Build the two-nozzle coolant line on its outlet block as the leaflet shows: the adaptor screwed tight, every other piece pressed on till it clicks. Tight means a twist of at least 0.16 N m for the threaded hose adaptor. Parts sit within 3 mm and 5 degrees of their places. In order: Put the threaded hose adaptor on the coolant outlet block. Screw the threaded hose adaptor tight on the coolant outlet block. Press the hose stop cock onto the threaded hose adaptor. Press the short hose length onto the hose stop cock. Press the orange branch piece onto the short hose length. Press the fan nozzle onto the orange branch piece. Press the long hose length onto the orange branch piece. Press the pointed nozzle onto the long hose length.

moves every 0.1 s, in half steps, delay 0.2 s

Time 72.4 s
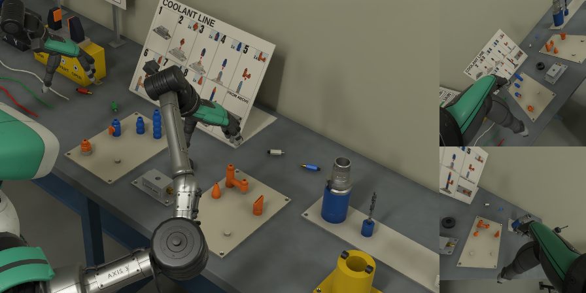C538 R497740560500600500586500550096t515488623i521606624m504606625r487607622l472604602e487730472 L414742619500600500414500450096t515512623i521394624m504394625r487393622l472396602e334754615

hold
Lm500502500
Li498500500m500519499r500511501l500502501
Li496500500m500544485r500542494l502524507
Li495500500m502555462r502563467l506554496
Lm502540457r503550448l507561468
Li498500500m502517470l505538455
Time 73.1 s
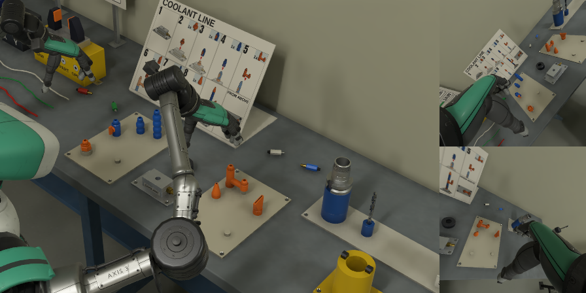C538 R497740560500600500586500550096t515488623i521606624m504606625r487607622l472604602e487730472 L414742619500600500414500450086t515512623i518395624m504429617r487424620l473412608e334754615

Lm501504487l501511465
Lm500501494l500500486
Li500501500m500500495r500499495l500499494
L500502500t500497501i500503501
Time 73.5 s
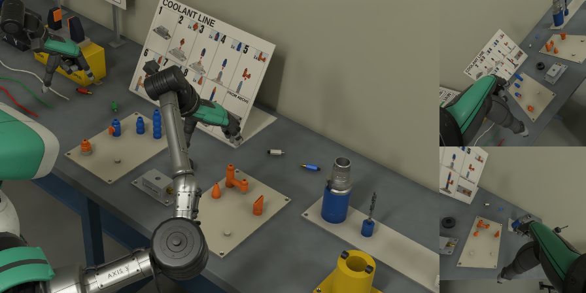C538 R497740560500600500586500550096t515488623i521606624m504606625r487607622l472604602e487730472 L414742619500600500414500450072t515512623i515395624m506456578r490460571l478462564e334754615

L500506503t500488503i500512503m500500497r500500496l501499497
L501512507500502500500t500496501i500503501m500500499r500500499l500499499
L502520512t500497501i500505501
L503530516500504500500t500494501i500509501m500500498r500500498l500500498
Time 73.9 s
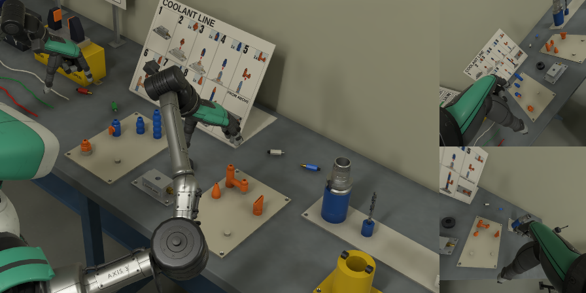C538 R497740560500600500586500550096t515488623i521606624m504606625r487607622l472604602e487730472 L414743620500600500413500450060t515505625i515403626m506456573r490460566l479461559e335756615

L504536517500504500500t500499500i500501500m500500501r499500500l501500500
L504540517500504500500t500489501i500509501m500500499r500500499l501500499e498538491
L504546520500506500500t500503499i500496499m500500502r500500501l500500501e490534488
R499498498 L505552522500508500500t500500499i500499499l500500501e493540485
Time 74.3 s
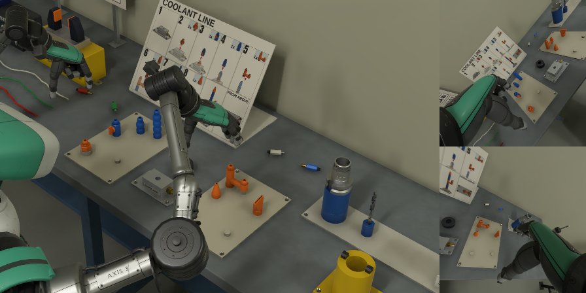C538 R497740561500600500586500550096t515488623i521606624m504606625r487607622l472604602e487730472 L415751624500600499412500452054t515501626i515407627m506456573r490460565l479461559e337765614

L505556525500506500500t500502499i500498499
L505556525503506500500t500499499
L504560523501506502500t500497499i500503499
L504558520500506500500t500496500
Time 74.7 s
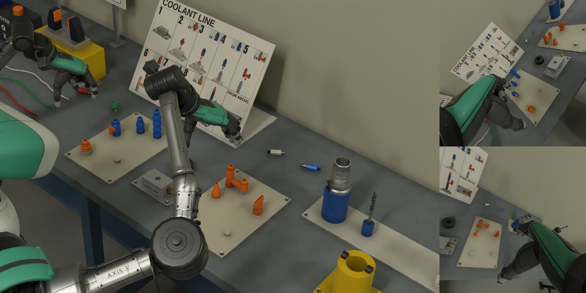C538 R497740560500600500586500550096t515488623i521606624m504606625r487607622l472604602e487730472 L415761628500600499410500456054t515501625i515407626m506456574r490460566l479461559e336772612

L504560517500508500500t500495500i500503500
L502558514502508499500t500494500i500505500
L500558513500506500500
L502554509500504500500t500495500i500505500
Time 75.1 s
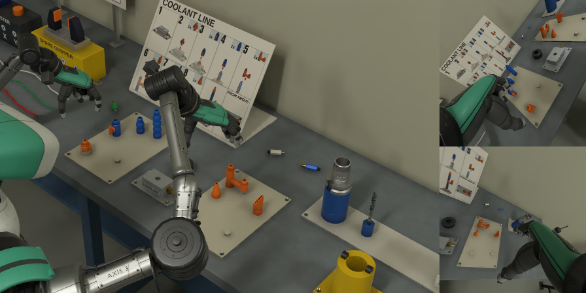C538 R497740560500600500586500550096t515488623i521606624m504606625r487607622l472604602e487730472 L416773632500600499408500461047t515496624i516411625m506456574r490460566l479461559e336782608

L502550506500504500500t500496500i500504500
L501542502502504499500t500485499i500515499m500500498r500500498l500500498
L500534500501504502500t500499500i500502500m500500499r500500501l501500500
L500524500t500497500i500502500m500500501r500500501l500500501
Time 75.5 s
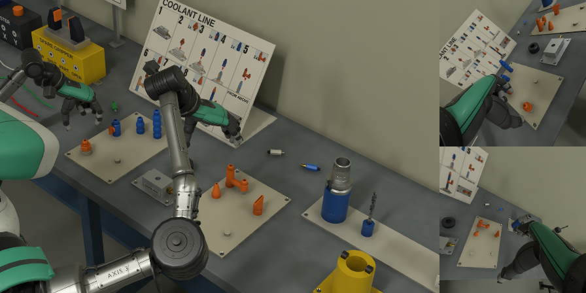C538 R497740560500600500586500550096t515488623i521606624m504606625r487607622l472604602e487730472 L417785634500600499406500465038t515490624i516417625m506456574r490460566l479461559e335789602

L500518500500502500500t500496500i500505500m500500499r500500499l501500500
Lt500489499i500513499m500500497r500500497l500500497
L500502500t500499500i500501500m500500501r499500500l500500501
Li500494500m500500502r500500502l500500501
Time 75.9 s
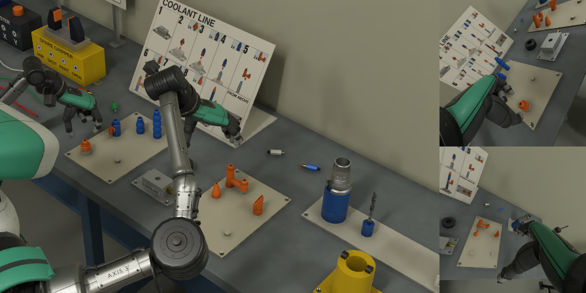C538 R497740560500600500586500550096t515488623i521606624m504606625r487607622l472604602e487730472 L417790634500600500406500466026t515482624i515426625m506456573r490460565l479461559e334792600

Lr500500502l500500502
Lt500501500i500498500
L499502498t500501500
L499506498t500499500i499500500
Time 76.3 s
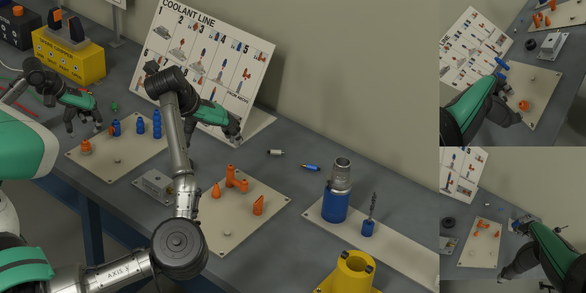C538 R497740560500600500586500550096t515488623i521606624m504606625r487607622l472604602e487730472 L417790634500600500406500466028t515483624i515423625m506456574r490460566l479461560e334792599

L499514498t500500501i499500500
L497522500t500499500
L497528500t500497500i500503500
L499530498t500499500i500500501
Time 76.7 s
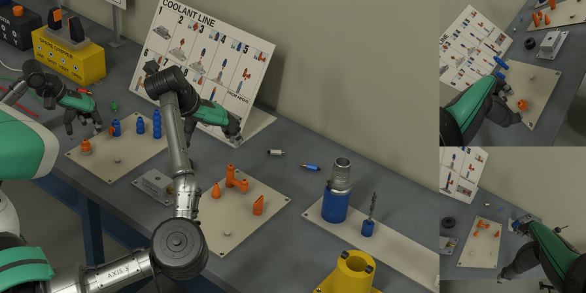C538 R497740560500600500586500550096t515488623i521606624m504606625r487607622l472604602e487730472 L416793634500600500406500466028t515482625i515423625m506456574r490460566l478461560e333794597

L500530497t500497500i501502500
L500526500t499500500i500501500
L500522500t499500500
L500516500t500501500
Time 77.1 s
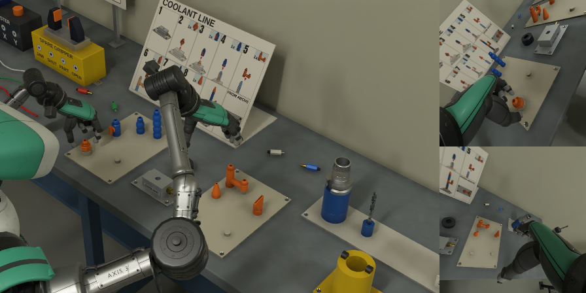C538 R497740560500600500586500550096t515488623i521606624m504606625r487607622l472604602e487730472 L416799634500600500406500466024t515480625i515425625m506456574r490460566l478461560e332796594

L500508500
hold
hold
hold
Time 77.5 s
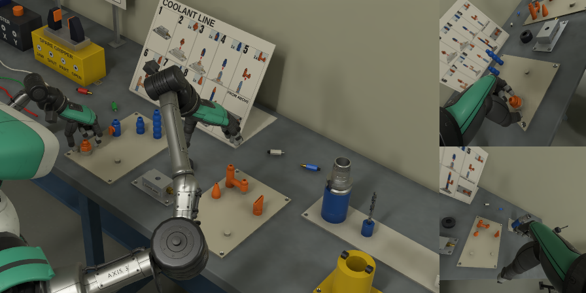C538 R497740560500600500586500550096t515488623i521606624m504606625r487607622l472604602e487730472 L416801634500600500406500466025t515481625i515425625m506456574r490460566l478461560e331797593

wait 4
L500498497t500497500i500503500
Lt500496499i500504499
L500498497t501489498i501510498m500500498r500500498l500500498
Lt500496500i500504500m500500501r500499500l501500500
Lm500500501r500500501
Lt500497500i500503500m500500501r500500501
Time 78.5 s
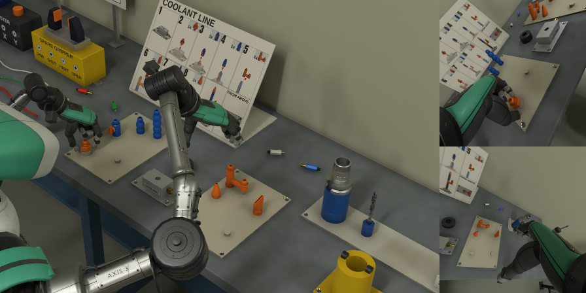C538 R497740560500600500586500550096t515488623i521606624m504606625r487607622l472604602e487730472 L416801634500600500406500466015t515474623i516431624m506457573r490460565l478461559e331797593

Lt501486497i502514497m500500497r500500497l500500498
Lt502480494i503520494
Lm500500497r500500497l501500497
Lt502480494i502520494m500500497r500500497l501499497
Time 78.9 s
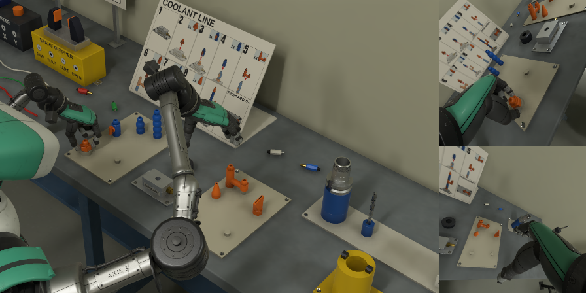C538 R497740560500600500586500550096t515488623i521606624m504606625r487607622l472604602e487730472 L417801634500600500406500466013t515473624i516433625m506457573r490460565l479461558e331797593

Lt501487497i501513497m500500497
Lt501493498i500508498m500500497r500500497l500500498
Li501508498m500500497r500500497l500500498
Lm500500497l500500498
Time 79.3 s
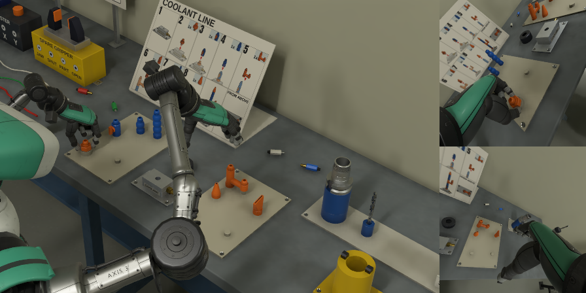C538 R497740560500600500586500550096t515488623i521606624m504606625r487607622l472604602e487730472 L416801634500600500406500466012t515472624i515433625m506457569r490460561l479460555e331797593

Lm500500497r500499497l500499498
hold
Lm500499498l500499498
Lr499499499
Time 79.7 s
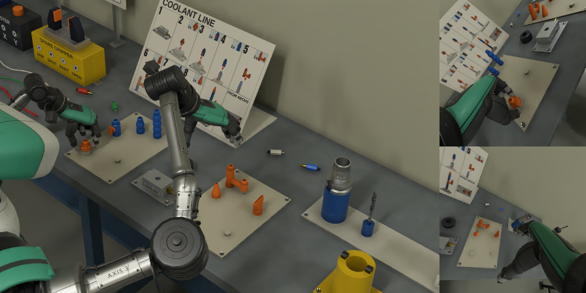C538 R497740560500600500586500550096t515488623i521606624m504606625r487607622l472604602e487730472 L417801634500600500406500466013t515473624i515433625m506457565r490459558l479460552e331797593

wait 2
Lm500499499r500498499l500499500
L499496498
L499494498
L499490498
L500486500
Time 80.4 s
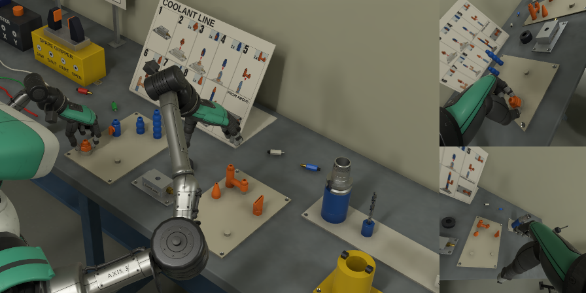C538 R497740560500600500586500550096t515488623i521606624m504606625r487607622l472604602e487730472 L416801634500600500406500466014t515473624i515433625m506455563r490457556l478458551e331797593

L500480500
L500476500
L499474498
L500470497
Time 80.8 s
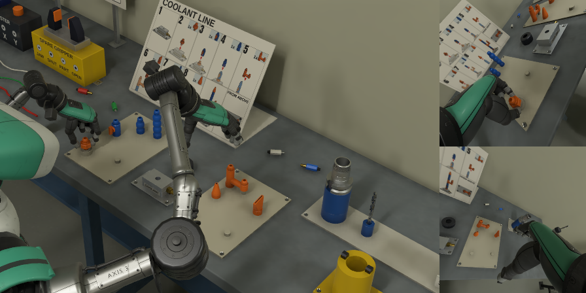C538 R497740560500600500586500550096t515488623i521606624m504606625r487607622l472604602e487730472 L416798634500600500406500466014t515473624i515433625m506455563r490457556l478458551e332796594

L508464494
L517462489
L530470480
L545478473
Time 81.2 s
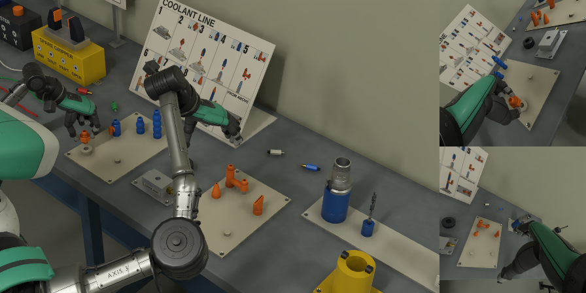C538 R497740560500600500586500550096t515488623i521606624m504606625r487607622l472604602e487730472 L417791633500600500406500466014t515473624i515433625m506455563r490457556l478458551e334792599

L554484468
L557486465t502491498i501509498
L559490461t502488497i501511497
L560492460t502486497i502513497
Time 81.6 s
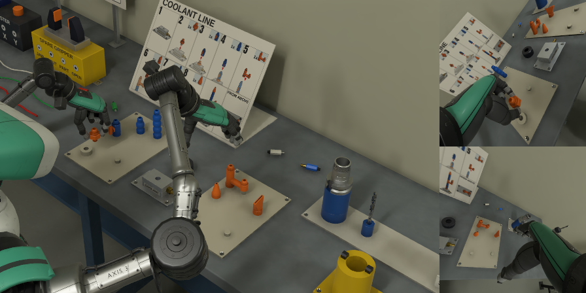C538 R497740560500600500586500550096t515488623i521606624m504606625r487607622l472604602e487730472 L426787628499600500406499466014t515473624i515433625m506455563r490457556l478458551e337788604

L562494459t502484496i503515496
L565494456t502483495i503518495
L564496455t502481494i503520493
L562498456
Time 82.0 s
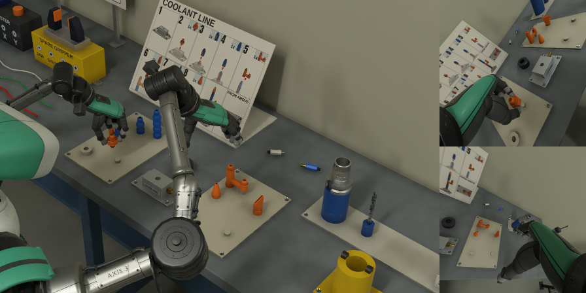C538 R497740560500600500586500550096t515488623i521606624m504606625r487607622l472604602e487730472 L438785620499600500406499466013t515472624i515433625m506455563r490457556l478458551e343780611

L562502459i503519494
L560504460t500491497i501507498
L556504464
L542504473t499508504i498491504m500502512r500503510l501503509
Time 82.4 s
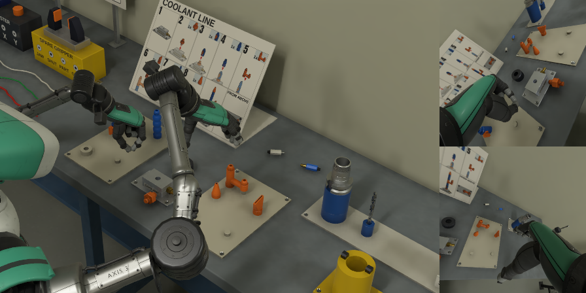C538 R497740560500600500586500550096t515488623i521606624m504606625r487607622l472604602e487730472 L451785611499600500406499466000t517459620i517448620m506455562r490457556l478458551e357780614

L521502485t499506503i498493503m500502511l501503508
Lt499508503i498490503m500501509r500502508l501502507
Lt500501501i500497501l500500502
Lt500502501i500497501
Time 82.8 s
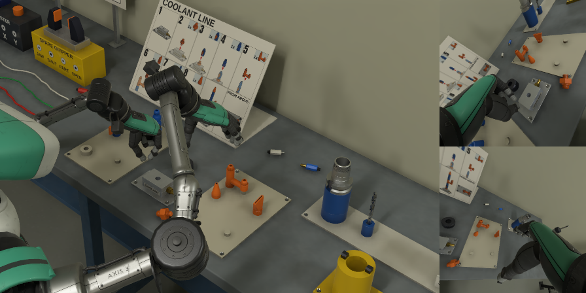C538 R497740560500600500586500550096t515488623i521606624m504606625r487607622l472604602e487730472 L460786605499600500406499466000t516463623i516442624m507457571r490460563l479461558e367783613

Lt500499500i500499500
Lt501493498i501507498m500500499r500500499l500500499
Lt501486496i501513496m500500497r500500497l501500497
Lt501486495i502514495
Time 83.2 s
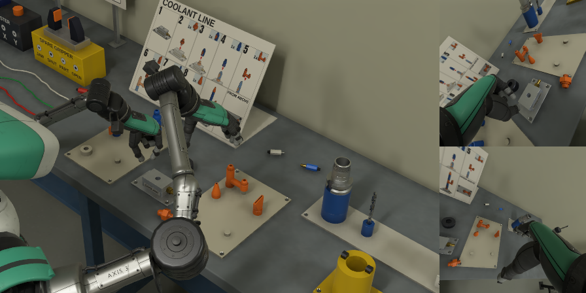C538 R497740560500600500586500550096t515488623i521606624m504606625r487607622l472604602e487730472 L460786605500600500406500466001t515464624i516439625m507457574r490460566l478461559e367783613

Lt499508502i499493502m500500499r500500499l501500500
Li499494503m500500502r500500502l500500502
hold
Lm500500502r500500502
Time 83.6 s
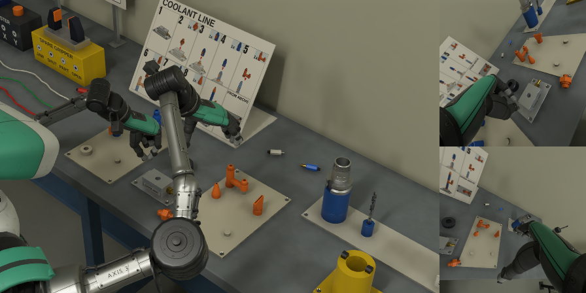C538 R497740560500600500586500550096t515488623i521606624m504606625r487607622l472604602e487730472 L460786605500600500406500466000t515463624i516441625m507457572r490460564l479461558e367783613

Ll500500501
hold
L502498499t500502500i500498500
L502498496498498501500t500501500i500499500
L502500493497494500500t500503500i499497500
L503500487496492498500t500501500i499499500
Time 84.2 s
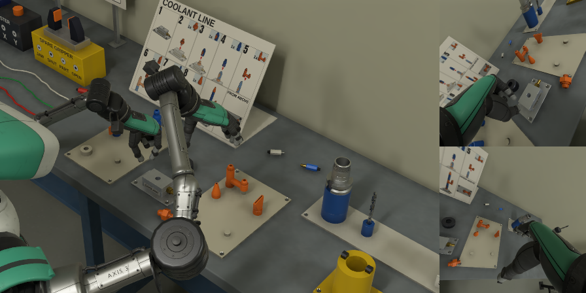C538 R497740560500600500586500550096t515488623i521606624m504606625r487607622l472604602e487730472 L460786605500600500406500466005t515468624i516439626m507457574r490460566l479461560e367783613

L503498485495490497500t500503500i499496500
L506496482492486496500t500501500i500499500
L509498480489484496500t500504500i500496500
L509498477489482496500t500501500i500499500
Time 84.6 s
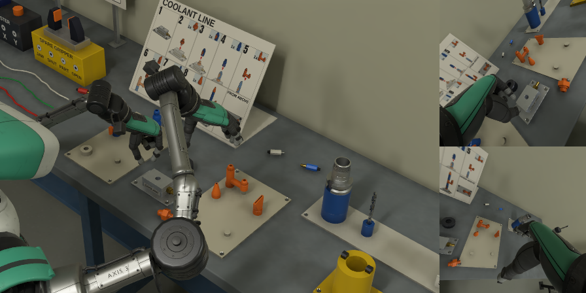C538 R497740560500600500586500550096t515488623i521606624m504606625r487607622l472604602e487730472 L461786603501600497408500461007t515469624i515437626m507457574r490460566l479461560e368784612

L509498477488482495500t501504500i500496500
L511498473488480495500t501500500i500499500
L511498473486478493500t500504500i500496500
L511496470486476493500t500501500i500499500
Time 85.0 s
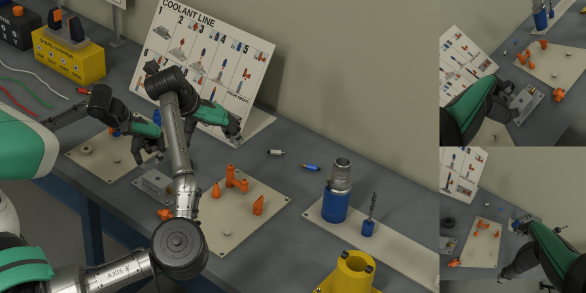C538 R497740560500600500586500550096t515488623i521606624m504606625r487607622l472604602e487730472 L463786598505599489413499450012t515472624i515434626m507457574r490460566l479461560e372786611

L513498468485476494500t500505500i500495500
L513500466485474494500t500501500i500499500
L512500464484474493500t500505500i500496500
L510502465484474493500t500501500i499500500
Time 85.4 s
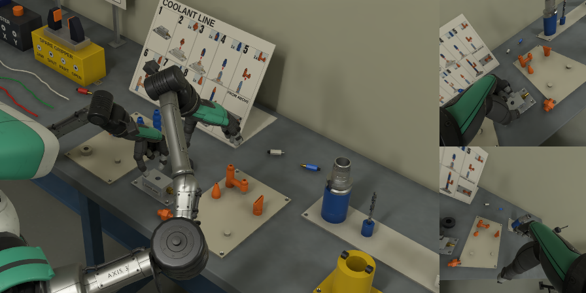C538 R497740560500600500586500550096t515488623i521606624m504606625r487607622l472604602e487730472 L466785590513597479424496435018t515476624i515430626m507457574r490460566l479461560e378790607

L511504467485474494500t500504500i500496500
L513506468485474494500t500503500
L514508470485476494500
L514512470485476494500
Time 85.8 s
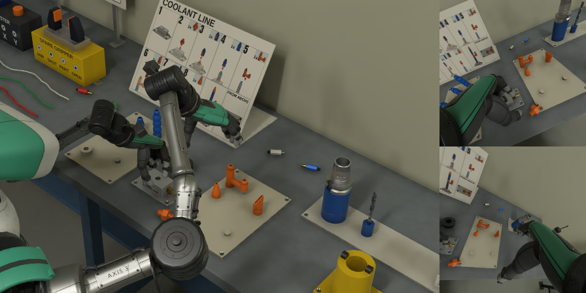C538 R497740560500600500586500550096t515488623i521606624m504606625r487607622l472604602e487730472 L469786583523593472438491422022t515479624i515427626m507457574r490460566l479461560e382793603

L511516473485476494500
L508520478486478493500
L506526485488480495500
L504526489488482495500
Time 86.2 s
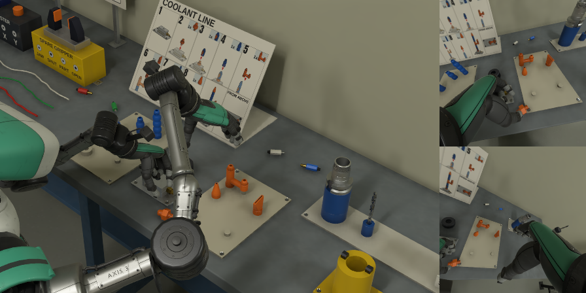C538 R497740560500600500586500550096t515488623i521606624m504606625r487607622l472604602e487730472 L472788577531589467451485414025t515481624i515426626m507457574r490460566l479461560e385797599

L502526493492486496500
L502522496
L500518497
L499516498500500500500
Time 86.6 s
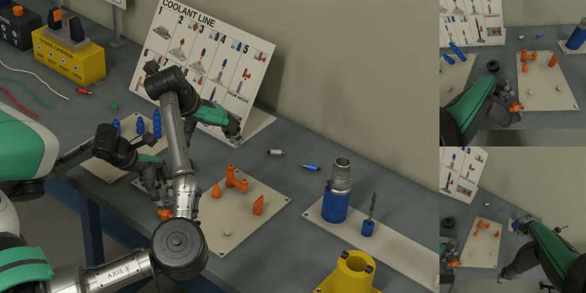C538 R497740560500600500586500550096t515488623i521606624m504606625r487607622l472604602e487730472 L473794575539585464462479410025t515481624i515426626m507457574r490460566l479461560e383802595

L499512498
L500508500
hold
hold
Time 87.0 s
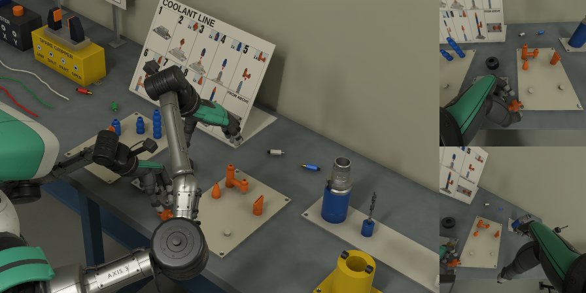C538 R497740560500600500586500550096t515488623i521606624m504606625r487607622l472604602e487730472 L473797574539585464462479410025t515481624i515426626m507457574r490460566l479461560e381802595

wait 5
L499500498
L499502498
L500506500
L502510499
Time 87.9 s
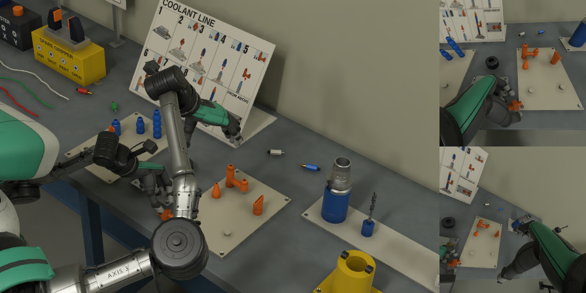C538 R497740560500600500586500550096t515488623i521606624m504606625r487607622l472604602e487730472 L473797574539585464462479410025t515481624i515426626m507457574r490460566l479461560e381803595

L500510497
L499510498
L500510500
L500510500
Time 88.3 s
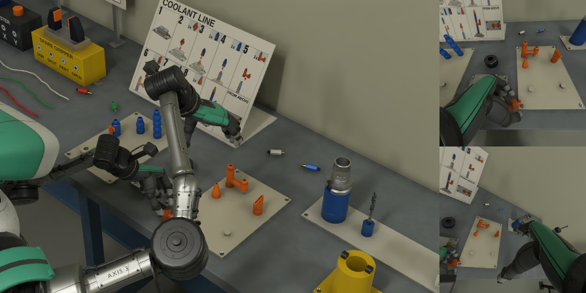C538 R497740560500600500586500550096t515488623i521606624m504606625r487607622l472604602e487730472 L473800574539585464462479410025t515481624i515426626m507457574r490460566l479461560e380803594

L499510498
L499512498e490500503
L500512500
L500512500
